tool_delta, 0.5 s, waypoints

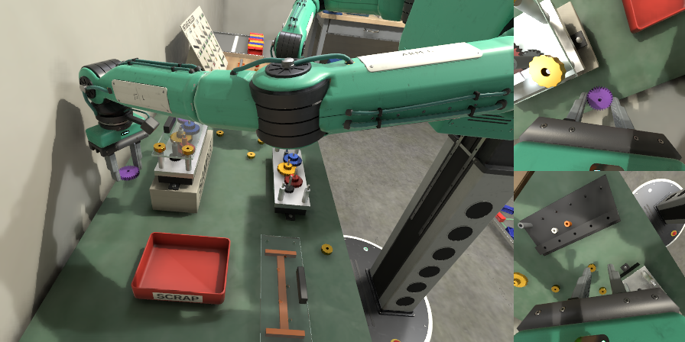R 118 439 873, 1 100 -1, 85 -1 -53, 32. L -254 449 536, 2 100 -2, -57 -1 -82, 46. Base. Camera 552, 6 62 78, 99 -10 0

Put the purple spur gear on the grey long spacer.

R589401541501500472499 L500500500500500500490 B500500500
